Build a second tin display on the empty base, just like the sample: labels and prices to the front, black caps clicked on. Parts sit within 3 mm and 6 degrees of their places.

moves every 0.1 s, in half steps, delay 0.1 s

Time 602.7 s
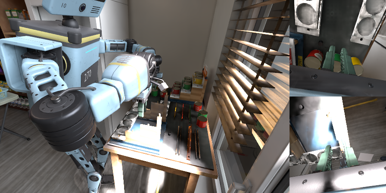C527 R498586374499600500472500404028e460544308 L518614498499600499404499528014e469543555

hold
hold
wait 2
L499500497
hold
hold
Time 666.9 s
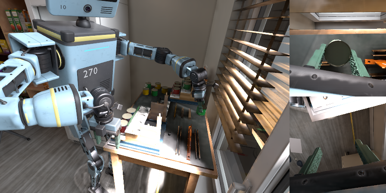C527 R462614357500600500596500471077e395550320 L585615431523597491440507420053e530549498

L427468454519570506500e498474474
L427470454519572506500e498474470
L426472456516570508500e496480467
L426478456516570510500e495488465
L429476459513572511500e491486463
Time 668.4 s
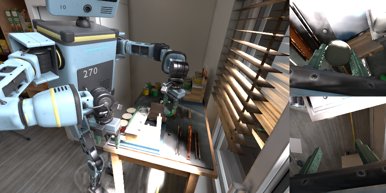C527 R462614357500600500596500471077e395550320 L528599406488599510456486589053e525541477

L436492514494570523500
L438492521492568523500
L439496526492566525500
L439496530490564524500
L442496533490560524500e506514521
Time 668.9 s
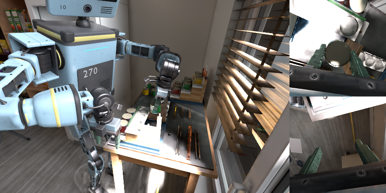C527 R462614357500600500596500471077e395550320 L511597412475595516522490597053e526545480

L447496533490556522500e506512519
L457498528492544518500e504512512
L468500519495530515500e501512509
L485496508497514508500
hold
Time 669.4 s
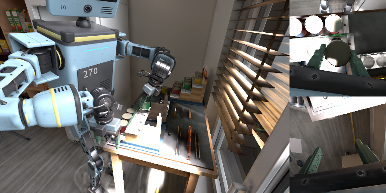C527 R462614357500600500596500471077e395550320 L499597419466592521559504581053e527548484

hold
L500500500500500500500
L500502500
L497514501500502500500
L497526501
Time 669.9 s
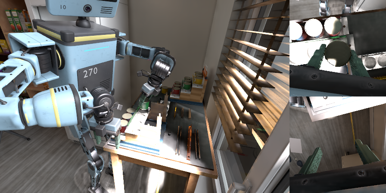C527 R462614357500600500596500471077e395550320 L499598419466592521560504580053e526549484

L499526502501502498500
L502518501
L503510499499500497500
L503508499497500495500
L502508501496500492500
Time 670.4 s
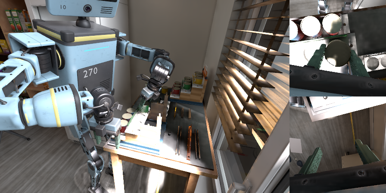C527 R462614357500600500596500471077e395550320 L499603419469593521561503579053e526551484

L497508501497500491500
L496510501497500489500
L494508500497500491500
hold
L498504499
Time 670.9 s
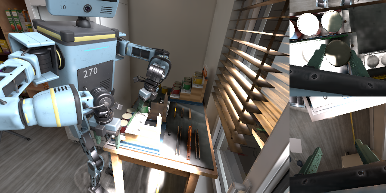C527 R462614357500600500596500471077e395550320 L498605419476595518561500579053e526551484

L500504500500500500500
hold
R497500501 L500504500500500500510
R481500513 L500504500500500500508
R460500525 L500498500
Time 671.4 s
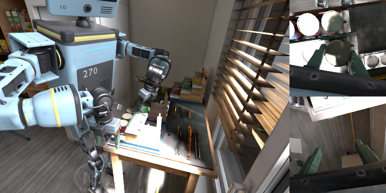C527 R461614358500600500596500471077e394550320 L498605419476595519561499579063e526551484

R440498533 L500466500
R432498538 L499440504
R440500535 L503450518499496497500e511468518
R458502524 L509476537501492496500
R479500512 L519492568502484494500
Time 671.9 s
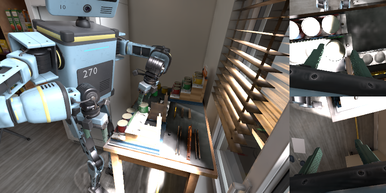C527 R446614366500600500596500471077e385551320 L499596423477596518559498581061e528545488

L527496596501478492500
L529500615499474489500
L531504622499472489500e505490635
L530510624502468488500e494490637
R500500500 L530514624502466488500e481494639
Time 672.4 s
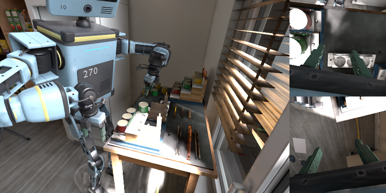C527 R445614367500600500596500471077e385551320 L507596453483598513536494593061e531544521

L528520623500464487500e466498640
L528522623498462487500e450496642
L527526621498462487500e437494639
L525532620497462489500
L528536619497460489500
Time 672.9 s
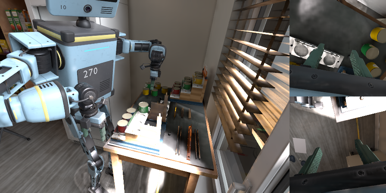C527 R445614367500600500596500471077e385551320 L514603486492599506501494600061e516542559

L528544617497460489500
L528548613497460489500
L524550603497460491500
L517542582496468494500
L511530556497478497500
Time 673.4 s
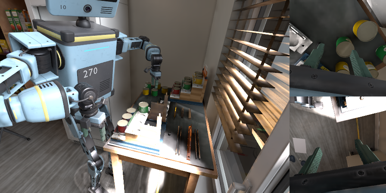C527 R445614367500600500596500471077e385551320 L520615514499600500465499594061e493538581

L505514529
L501504509501496498500
hold
hold
L501520498502502501500
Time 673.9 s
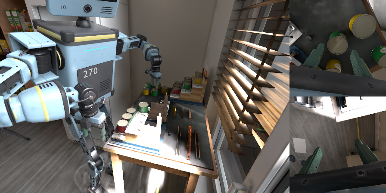C527 R445614367500600500596500471077e385551320 L521617517500600500460500592061e490537583

L501542498
L501550498502502501500
L500544500
L500530500
L499518502
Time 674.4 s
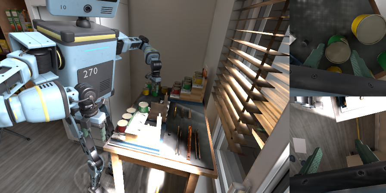C527 R445614367500600500596500471077e385551320 L521628517499600501461499592061e494539580

L500508500
hold
hold
L500500500500500500460
L500500500500500500460
